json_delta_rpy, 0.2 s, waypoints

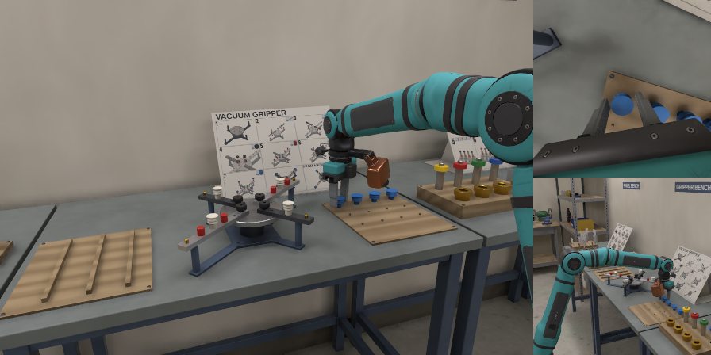R 818 -70 22, 0 0 -100, 44 -90 0, 45. Camera -25 487 412, 89 -35 -30, -37 -93 -2

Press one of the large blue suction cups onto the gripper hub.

{"arm": {"position": {"x": 0.1, "y": 0.0, "z": 0.7}, "rotation": {"roll": -0.2, "pitch": 0.3, "yaw": 0.4}, "grip": 0.05}}
